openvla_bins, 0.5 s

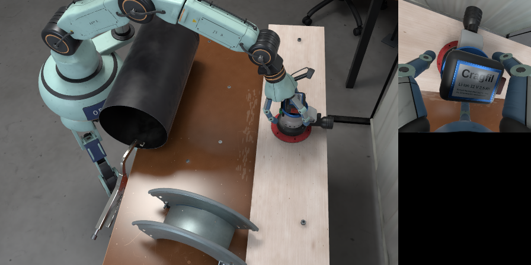R 277 -60 1223, 42 65 63, -40 76 -52, 106, tips 0 -67 146, 55 34 147, -44 27 148. Camera 1065, -8 -59 -81

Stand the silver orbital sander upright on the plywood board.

129 128 129 128 128 128 183 128 132 129 126 126 128 128 127 127
